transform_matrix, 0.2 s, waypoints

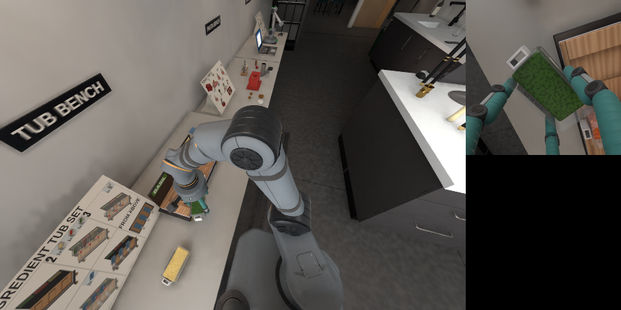R 207 388 143, 3 -2 -100, -41 91 -3, 81. Base. Camera 12 190 779, 59 18 -79, 29 -96 0
matrix: -0.910 -0.414 0.031 0.207 -0.415 0.910 -0.024 0.388 -0.018 -0.035 -0.999 0.143; gripper: 0.081
base: 0.000 0.000 0.000

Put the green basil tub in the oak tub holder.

matrix: -0.771 -0.635 0.051 0.215 -0.636 0.771 -0.017 0.412 -0.028 -0.046 -0.999 0.153; gripper: 0.070
